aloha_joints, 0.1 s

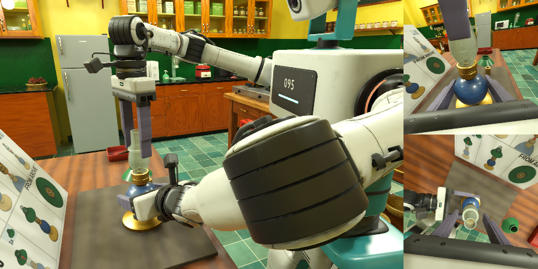R joints 108 15 -93 78 -73 95 31, 493 -46 212, 0 0 -100, 53 -85 0, 74. L joints 91 31 -127 109 -44 -24 -48, 503 -63 77, 47 -81 -34, -86 -50 0, 85. Torso joints 370. Base. Camera 414 558 435, -12 -94 -31, -99 13 -1
[1.594, 0.537, -2.214, 1.895, -0.770, -0.413, -0.831, 0.67, 1.883, 0.267, -1.621, 1.357, -1.282, 1.663, 0.541, 0.58, 0.370, 0.000, 0.000, 0.000]

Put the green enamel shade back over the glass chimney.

[1.597, 0.535, -2.217, 1.897, -0.765, -0.417, -0.833, 0.59, 1.942, 0.247, -1.586, 1.288, -1.242, 1.739, 0.511, 0.58, 0.370, 0.000, 0.000, 0.000]
